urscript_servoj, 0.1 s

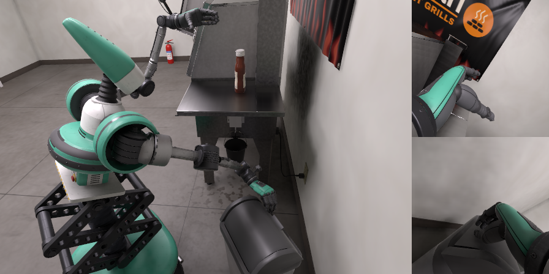R joints 85 15 -122 33 48 -87 121, 607 -402 452, -18 -50 -84, 22 -86 46, 8, tips 15 35 124, 21 59 126, 4 59 125, -13 59 122, -27 60 109. L joints 101 19 -17 87 84 -65 55, 612 26 1208, -13 -97 -19, -93 19 -31, 96, tips 15 12 123, 21 -106 124, 4 -106 125, -13 -107 122, -28 -104 102. Torso joints 63. Camera -41 -890 1386, 46 69 -55, 80 -59 -7
servoj([1.4825, 0.2542, -2.1273, 0.5797, 0.8433, -1.5247, 2.1112]) # right
rq_move(233) # right
set_thumb([0.015, 0.035, 0.124]) # right
set_index([0.021, 0.059, 0.126]) # right
set_middle([0.004, 0.059, 0.125]) # right
set_ring([-0.013, 0.059, 0.122]) # right
set_little([-0.027, 0.060, 0.109]) # right
servoj([1.7556, 0.3344, -0.2890, 1.5132, 1.4673, -1.1401, 0.9678]) # left
rq_move(0) # left
set_thumb([0.015, 0.012, 0.123]) # left
set_index([0.021, -0.106, 0.124]) # left
set_middle([0.004, -0.106, 0.125]) # left
set_ring([-0.013, -0.107, 0.122]) # left
set_little([-0.028, -0.104, 0.102]) # left
set_torso([0.063])

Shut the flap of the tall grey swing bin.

servoj([1.4784, 0.2525, -2.1268, 0.5752, 0.8424, -1.5219, 2.1115]) # right
rq_move(232) # right
set_thumb([0.014, 0.035, 0.124]) # right
set_index([0.021, 0.058, 0.125]) # right
set_middle([0.004, 0.058, 0.125]) # right
